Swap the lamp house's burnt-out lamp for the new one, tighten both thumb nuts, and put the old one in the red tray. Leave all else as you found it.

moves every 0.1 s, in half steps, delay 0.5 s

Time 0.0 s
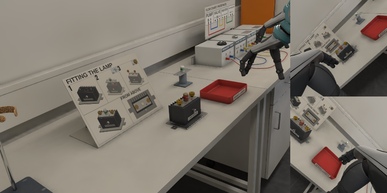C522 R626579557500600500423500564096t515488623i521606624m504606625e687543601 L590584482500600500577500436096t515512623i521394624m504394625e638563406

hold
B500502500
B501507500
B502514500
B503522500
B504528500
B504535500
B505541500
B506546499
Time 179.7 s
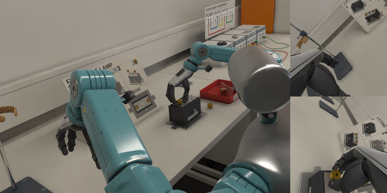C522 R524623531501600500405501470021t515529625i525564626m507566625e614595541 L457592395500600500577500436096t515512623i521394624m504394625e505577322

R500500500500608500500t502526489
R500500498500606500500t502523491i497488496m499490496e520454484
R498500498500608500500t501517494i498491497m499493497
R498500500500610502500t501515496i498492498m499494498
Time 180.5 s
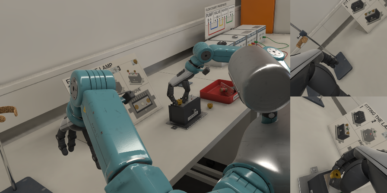C522 R524623531501600500401501515016t515532624i524562625m507562625e617590540 L457592394500600500577500436096t515512623i521394624m504394625e505577322

R498502500500592498500e423474458
R500502500500548498500t503515495i499493497m500495498
R500500500500514500500t503517495i499492497m500493497
Rt503516496m500494498
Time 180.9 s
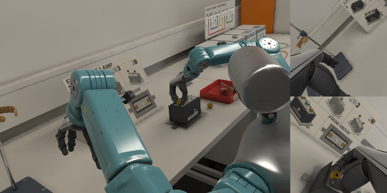C522 R524623531500600499443501582017t514530624i524562625m506562625e608579534 L457592395500600500577500436096t515512623i521394624m504394625e505577322

Rt503516495m500494498
R500500500500494500500t502510498i499496499m500496499
R500500500500484500500t500501500i500499500m500499500
R500500502500462500500t500499500i500501500m500501500
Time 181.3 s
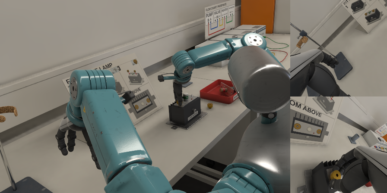C522 R524623530500600500501500600017t513530624i524562625m506562625e594573526 L457592394500600500577500436096t515512623i521394624m504394625e505577322

R500500500500428500500t500499500i500501500m500502500
R500500500498402500500t500499500i500502500m500502500e577534542
R502500500498394500500t499498500i500503500m500503500
R502500500500394500500t499497499i500503499m500503499e574548536
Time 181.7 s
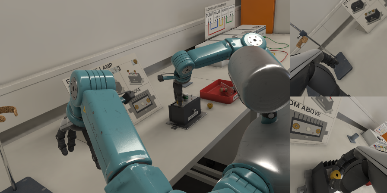C522 R524623530500600500501500600017t514530624i524562625m506562625e594573526 L457592394500600500577500436096t515512623i521394624m504394625e505577322

R500502500500394500500i500503500
R500500502498392500500t501501500i500501500m501500500
R500500502498392500500
R500502502498394502500t502504500i500496500m500497501e498540514
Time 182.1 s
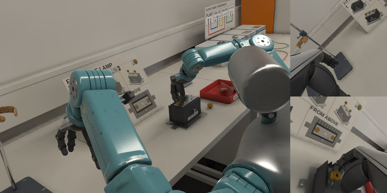C522 R524623531500600500454500589021t514528625i524564625m506564625e605577532 L457592394500600500577500436096t515512623i521394624m504394625e505577322

R500502502498394502500t501505500m500496500
R498500502500394500500i500496500m500496500
R498500500500392500500t501511497i499496499m500496498
R500500500500432502500t503530488i497486495m499487494
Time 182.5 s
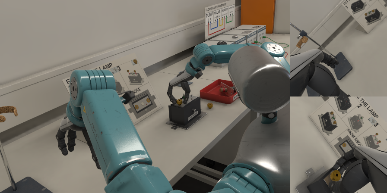C522 R524623531501600500405501530027t514526624i524567625m506567624e616588539 L457592394500600500577500436096t515512623i521394624m504394625e505577322

R500502500500518500500t505543477i496479491m499481490e516490500
R500500498502584498500t504539480i497480492m499483492
R500500498502606500500t504537481
R500500498500608502500t504534484i497482493m499485493
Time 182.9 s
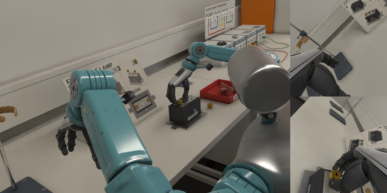C522 R524623531500600500411501454020t515529624i524565625m506564625e611596541 L457592395500600500577500436096t515512623i521394624m504394625e505578322

R500500498500606502500t504530487i497485495m499487495e526456485
R498500498500606500500t503524490i498488496m499490496
R498500498500610500500t502519493i499491497m500492497
R498500500500612500500t502516495i499492498m501493498
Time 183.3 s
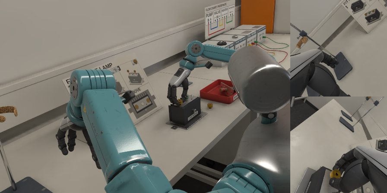C522 R524623531501600500411501454015t515532624i524563625m507562624e611595541 L457592395500600500577500436096t515512623i521394624m504394625e505577322

R498500500502612500500t503514496i498493498m500494498e434442463
R498500500502612500500
R498500502500612500500t506515495i498495498e410456450
R500500502500600498500t507517495i498494498m500492497
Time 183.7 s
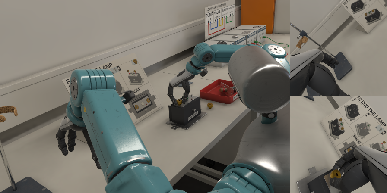C522 R524623531501600500405501530015t514532624i524563625m505562624e617587539 L457592394500600500577500436096t515512623i521394624m504394625e505577322

R498500500502558498500t509519494i498492498
Rt511522493i498490497m500492497
Rt512521493
Rt513520494i498491497
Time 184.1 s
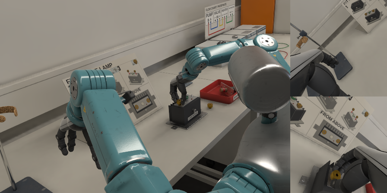C522 R524623530500600500457500590016t511531624i524562625m506563625e604576532 L457592394500600500577500436096t515512623i521394624m504394625e505577322

Rt509513497i499494498m500495498
R498498500t502503500i500499500m500499500
R498496500t500499500i500501500m500501500
R498494500t500499500i500502500m500501500
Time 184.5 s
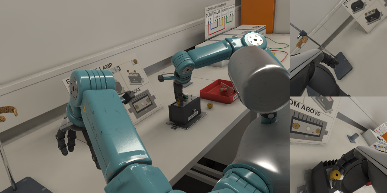C522 R524623531500600500502500600015t508532623i524562625m506562625e594573526 L457592395500600500577500436096t515512623i521394624m504394625e505577322

R498490500t501499500i500502500m500502500
R500478500500494500500t501498500i500503500m500502500
R500464500500486500500t503495500i500505500m500506500
R502446502500478500500t505495500m500505500
R509440507500472500500t505497500i500502500m500503500
